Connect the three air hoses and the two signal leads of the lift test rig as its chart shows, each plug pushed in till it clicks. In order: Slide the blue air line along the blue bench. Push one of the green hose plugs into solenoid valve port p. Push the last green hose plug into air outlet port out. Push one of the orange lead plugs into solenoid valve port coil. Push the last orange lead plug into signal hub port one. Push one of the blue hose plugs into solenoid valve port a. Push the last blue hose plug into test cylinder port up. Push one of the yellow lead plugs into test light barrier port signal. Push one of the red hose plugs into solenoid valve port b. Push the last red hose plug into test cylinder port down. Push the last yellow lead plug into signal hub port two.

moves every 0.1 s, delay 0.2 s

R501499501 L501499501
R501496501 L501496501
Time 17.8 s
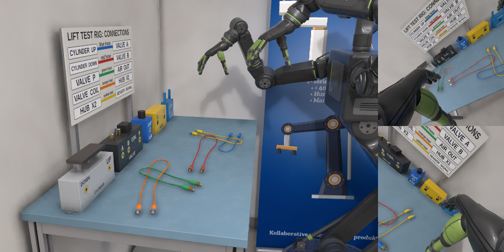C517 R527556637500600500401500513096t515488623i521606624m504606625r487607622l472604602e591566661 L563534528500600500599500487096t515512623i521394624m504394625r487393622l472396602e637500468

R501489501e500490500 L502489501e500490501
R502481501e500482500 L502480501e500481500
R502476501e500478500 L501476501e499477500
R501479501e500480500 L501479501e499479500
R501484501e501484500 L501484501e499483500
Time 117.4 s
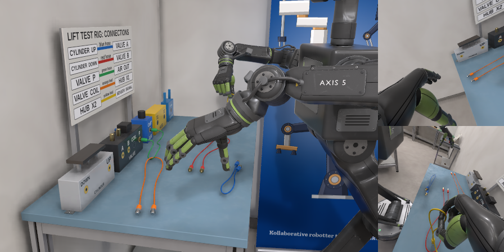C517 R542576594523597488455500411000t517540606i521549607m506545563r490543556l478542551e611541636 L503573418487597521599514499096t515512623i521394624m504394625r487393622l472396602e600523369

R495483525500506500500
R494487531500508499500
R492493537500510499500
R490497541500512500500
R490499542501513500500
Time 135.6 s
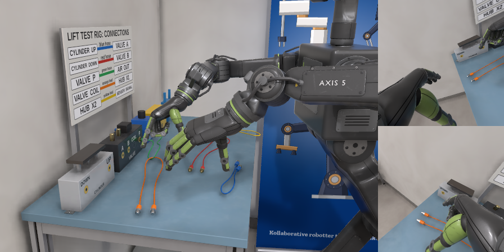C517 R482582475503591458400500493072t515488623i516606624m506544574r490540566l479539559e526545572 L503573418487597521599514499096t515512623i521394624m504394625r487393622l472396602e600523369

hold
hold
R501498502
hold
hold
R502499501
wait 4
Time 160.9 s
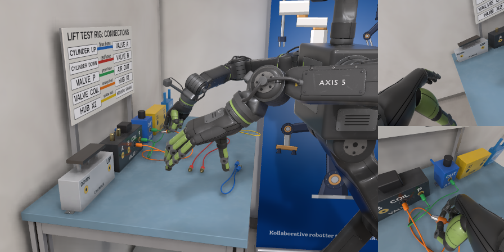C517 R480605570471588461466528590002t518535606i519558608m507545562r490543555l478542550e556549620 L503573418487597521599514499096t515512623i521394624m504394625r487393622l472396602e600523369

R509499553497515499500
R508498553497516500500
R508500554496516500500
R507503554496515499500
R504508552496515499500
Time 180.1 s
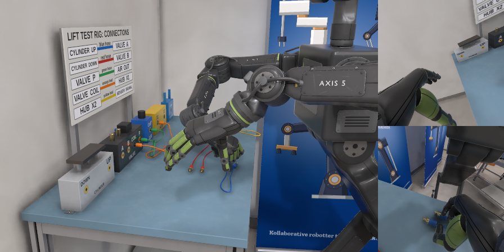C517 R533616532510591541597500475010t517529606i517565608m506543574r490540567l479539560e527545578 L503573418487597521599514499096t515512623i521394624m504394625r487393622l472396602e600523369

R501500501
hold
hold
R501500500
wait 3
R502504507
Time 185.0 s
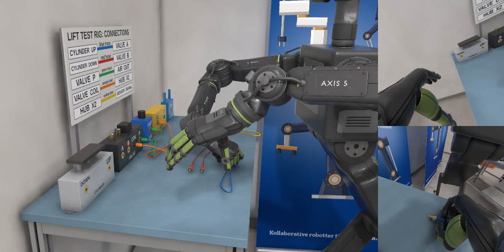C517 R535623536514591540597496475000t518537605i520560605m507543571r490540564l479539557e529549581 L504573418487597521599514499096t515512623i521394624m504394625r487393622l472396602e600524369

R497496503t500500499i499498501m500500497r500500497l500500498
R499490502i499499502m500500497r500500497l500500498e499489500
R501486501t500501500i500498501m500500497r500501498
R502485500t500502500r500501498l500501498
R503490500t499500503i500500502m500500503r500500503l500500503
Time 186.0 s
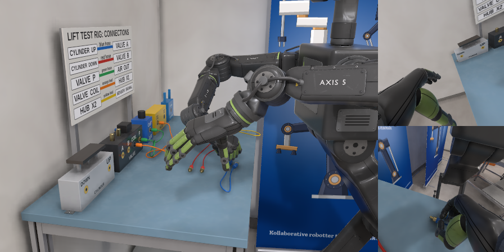C517 R534617537511591541597500474000t517539606i519554608m507543573r490540565l479539559e529544582 L503573418487597521599514499096t515512623i521394624m504394625r487393622l472396602e600523369

R504499493500505500500t500489501
R505499488500508500500t500493501
R505499485500510500500t500498499
R506499484500510500500
R506499484500510501500
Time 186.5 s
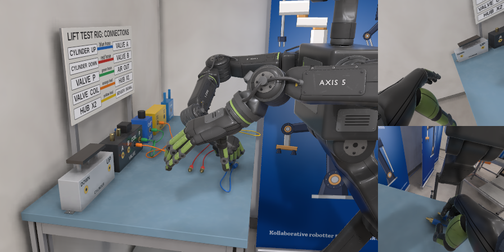C517 R535617533514590540595500468009t518530607i518564608m507543574r490541566l479539560e528545581 L503573418487597521599514499096t515512623i521394624m504394625r487393622l472396602e600523369

R506498487500509501500
R505498490499507500500
R503499494499505500500
hold
R501499500
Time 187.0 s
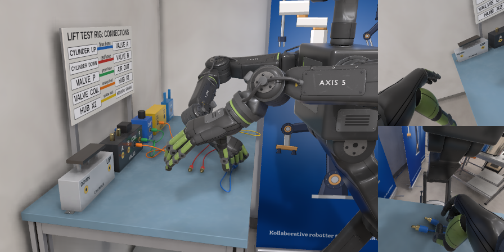C517 R538616525521591537588500452009t518530606i518564608m507543574r490541566l479539560e528546580 L503573418487597521599514499096t515512623i521394624m504394625r487393622l472396602e600523369

hold
hold
hold
R504502507t500501500i500499499
R507505513500499500500
R510507518
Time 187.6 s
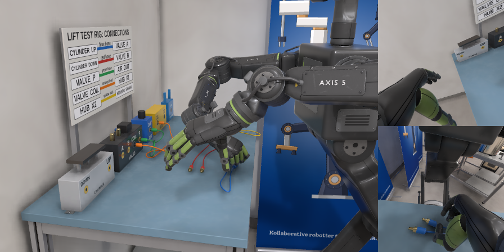C517 R538617525521591537587500451009t518530606i518564608m507543574r490541566l479539560e528546581 L503573418487597521599514499096t515512623i521394624m504394625r487393622l472396602e600523369

R511509520
R510511518
R508513513500499500500
R504513507
R502513503
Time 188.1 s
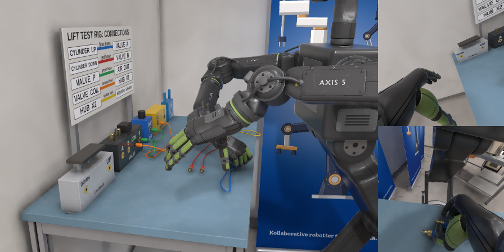C517 R543622534521591537588500452008t518531606i518564607m507543574r490541566l479539560e531548588 L503573418487597521599514499096t515512623i521394624m504394625r487393622l472396602e600523369

R501513503t498498502
Rt496497503
Rt495496503
R502510505t494495504
Rt494495505
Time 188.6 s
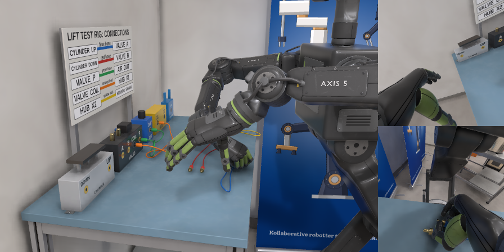C517 R543623533519591538588502452005t521533603i518564607m507543574r490541566l479539560e531548587 L503573418487597521599514499096t515512623i521394624m504394625r487393622l472396602e599523369

Rt493494506
Rt492494506
Rt494499505i500495500
Rt496501503
Rt497502502
R501511503t497501502i501495500
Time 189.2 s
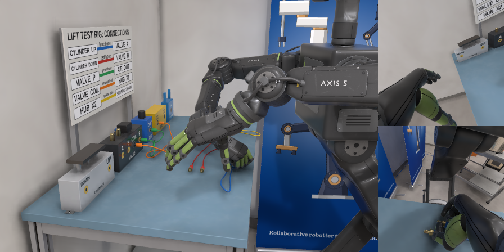C517 R543623533518591538588502452006t520532604i518563607m507543574r490541566l479539560e531548587 L504573418487597521599514499096t515512623i521394624m504394625r487393622l472396602e599523369

Rt497501503i501495500
Rt496501503
R503509505t495501503i500495500
R505505509t495500503i500496500
R508501515t496500503
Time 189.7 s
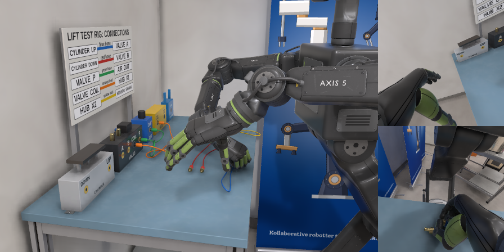C517 R543623533519591538588502452000t522540603i519555608m507543574r490541566l479539560e531548587 L503573418487597521599514499096t515512623i521394624m504394625r487393622l472396602e600523369

R511501521t498501503
R512501523t499502502
R513501524t499498501
R513502523t499501499i501495497m500500499r500500499l500500499
R511503519t500504498i501493496m500500497r500500497l501500497
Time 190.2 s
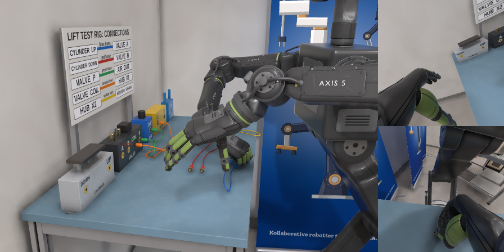C517 R547623542520591537588501452000t518541606i519553609m507543574r490541566l479539560e535547596 L503573418487597521599514499096t515512623i521394624m504394625r487393622l472396602e600523369

R509506515t501506497i502492495
R506504509m500500497r500500497l501501497
Ri501494496m500500497r500500497l501500497
Rm500500497l500500498
Rm500500497r500500497l500500498
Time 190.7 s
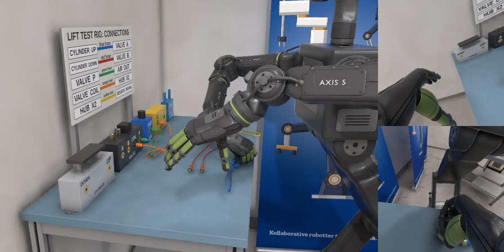C517 R551625549520591537588500452000t518541605i522551608m507543571r490541562l479540556e539547602 L503573418487597521599514499096t515512623i521394624m504394625r487393622l472396602e600523369

Rm500500497l500500498
R500501501
Rt500501499i500499498m500500501r499500500l501500500
Rt500494501i499507500m500499503r499500503l500500503
Rt500489501i499513500m500500507r500500504
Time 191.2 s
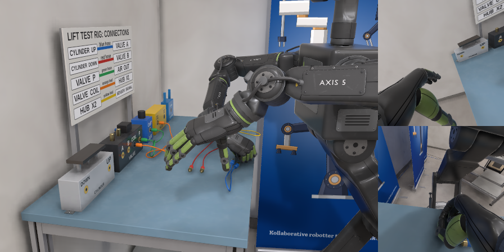C517 R551625549520591537588500452000t518541605i519551607m507544566r491540559l479540553e539547602 L503573418487597521599514499096t515512623i521394624m504394625r487393622l472396602e600523369

Rt500489502i498513501
Rt499490502i498511501m499501504r500500502l500500502
Rt499493502i498508501r500500502
Rt499494502i499506501m500500501r500500502l500500502
Rt499497501i499503501r500500503l500500502
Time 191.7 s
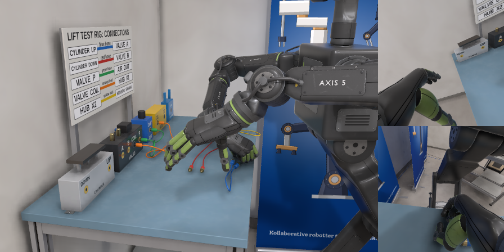C517 R551625549520591537588500452008t518531605i518564607m506544573r490540563l479539557e539547602 L503573418487597521599514499096t515512623i521394624m504394625r487393622l472396602e600523369

Rt500503499i501496499m500500499r500500501l500500501
R500500501t500509497i502490497m500500497r500500498l501500498
R500493500t501514495i503485494
R499485497m500500497r500500497
R495484489t499493503i498506503m500500502r500500502l500500502
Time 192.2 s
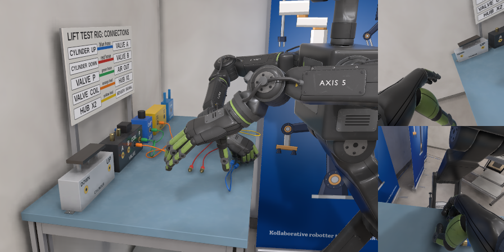C517 R551625549520591537588500452003t518534604i519561605m506544572r490540564l479539558e539547602 L503573418487597521599514499096t515512623i521394624m504394625r487393622l472396602e600523369

R491487482t499489504r500500502l500500502
R489492478t499490504i498509505m500500502
R487495476m500500502r500500502l500500501
R487496476
R488496477t500499500
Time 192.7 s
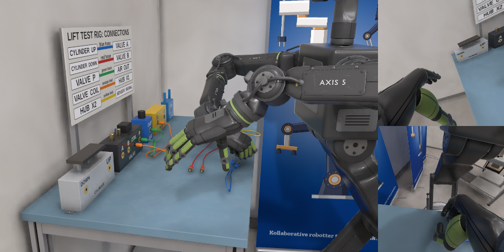C517 R547619541520591537588500452008t518530606i518564608m506543573r490540565l479539559e534545594 L503573418487597521599514499096t515512623i521394624m504394625r487393622l472396602e600523369

R489497476e490499477
R489497476e490498475
R489497479
R491497483
R495498491
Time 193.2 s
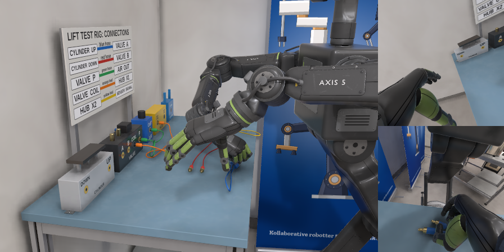C517 R540617529521590537588500452009t518529606i518564608m506543574r490540566l479539559e529545584 L503573418487597521599514499096t515512623i521394624m504394625r487393622l472396602e600523369

hold
hold
hold
R505504505
R509510508
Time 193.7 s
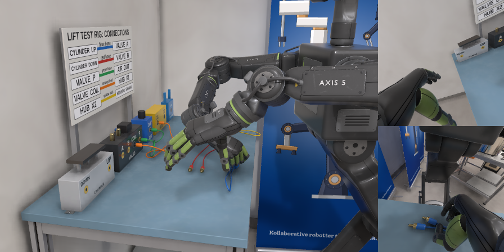C517 R537617524520590537588500452009t518529606i518564608m506543574r490540566l479539559e528545579 L503573418487597521599514499096t515512623i521394624m504394625r487393622l472396602e600523369

R510514510
R509516510
R506515507
R503513503
R501508501
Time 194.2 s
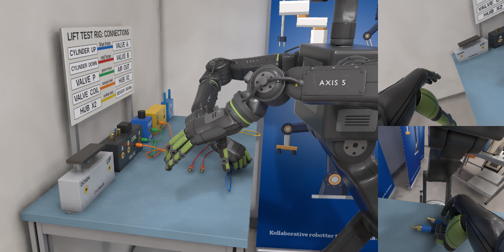C517 R541622528520590537588500452009t518529606i518564608m506543574r490540566l479539559e529548582 L503573418487597521599514499096t515512623i521394624m504394625r487393622l472396602e600523369

hold
R502505502t498499502
Rt497499503
Ri500496500
Rt498499502
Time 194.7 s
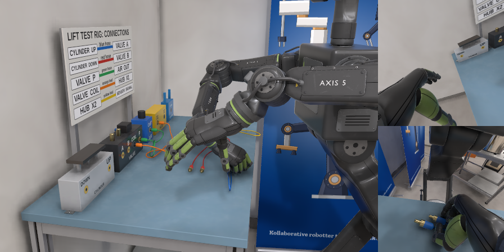C517 R541625528520591537588500452009t519530605i518564607m506543574r490540566l479539559e529550582 L503573418487597521599514499096t515512623i521394624m504394625r487393622l472396602e600523369

Ri500495500
Ri501495500
hold
Ri501496501
Ri500496501
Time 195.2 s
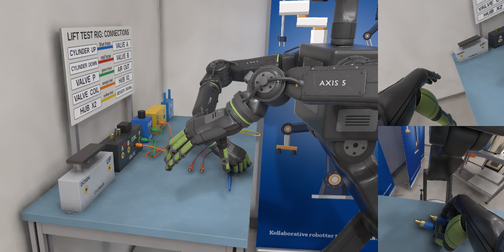C517 R541625528520591537588501452006t520530605i519558607m506543574r490540566l479539559e529549582 L503573418487597521599514499096t515512623i521394624m504394625r487393622l472396602e600523369

Rt498500502i499500500
Rt498503500i500498498m500500498r500500498l500500499
Rt499506499i501496497m500500497r500500497l500500497
Rl501500497
R503504502t498504500m500500497r500500497
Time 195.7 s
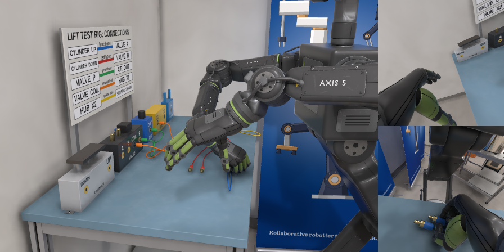C517 R541625528520591537588501452004t520531605i519556607m506543574r490540566l479539559e529549582 L503573418487597521599514499096t515512623i521394624m504394625r487393622l472396602e600523369

Ri501494498m500500497r500500497l501501498
Rm500500497l500500498
Rt498503499m500500497r500500497l500500498
R504499502i501493497m500500497r500500497l500500498
R504494502
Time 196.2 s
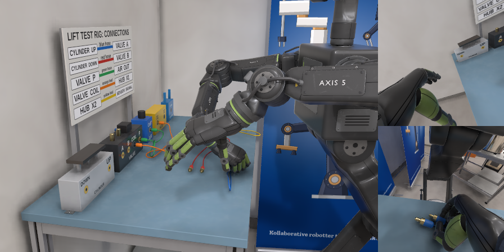C517 R541625528520591537588501452001t520534605i519557608m506543569r491540561l479540555e529549582 L503573418487597521599514499096t515512623i521394624m504394625r487393622l472396602e600523369

R502488502t498504499m500500497r499501497l500501498
R501484501t499502499i501494498m500500497
R501484500t499501499i500495498m500501498r499502499l500501499
R501486500m500501501r500501501l500500501
R501491501m500500503r500501502
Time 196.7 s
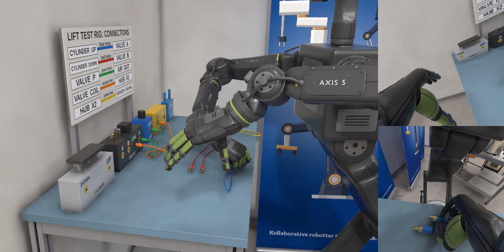C517 R541621528520591537588500452002t518534606i519557608m507544565r490541557l479541552e529547583 L503573418487597521599514499096t515512623i521394624m504394625r487393622l472396602e600523369

Rl500500502
hold
hold
R500507501
R500515500
